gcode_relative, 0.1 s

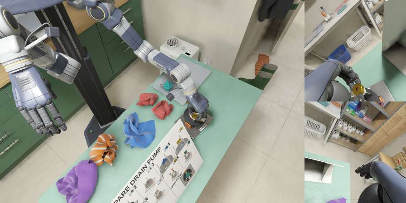R 544 -59 527, 0 0 -100, 100 0 0, 96, tips 15 -12 123, 21 106 124, 4 106 125, -13 107 122, -28 104 102. L 565 424 142, 0 0 -100, -93 -37 0, 16, tips 17 -30 124, 23 -63 125, 6 -58 124, -10 -40 59, -21 -40 54. Base. Camera 929 82 966, -54 20 -82, 44 90 -7

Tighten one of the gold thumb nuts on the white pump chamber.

T2 G91 G1 X0.0 Y-0.9 Z-1.0 A0.1 B0.1 C-3.8 S0.8
